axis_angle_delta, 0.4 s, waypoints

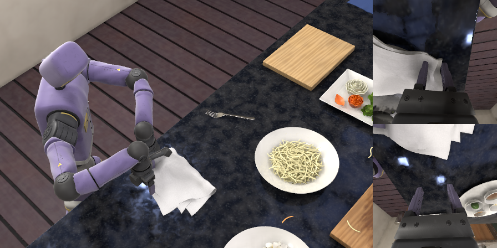R 312 -302 153, -1 0 -100, 71 -71 0, 50. L 306 -106 14, 1 -2 -100, -44 90 -2, 26. Camera 503 -1168 1440, -3 66 -75, 100 -3 -6

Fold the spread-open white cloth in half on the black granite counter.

right position: 0.0 0.0 0.0
left position: 0.3 -0.6 -0.3; rotation: 0.50 0.86 0.00 0.5; gripper: 1.1
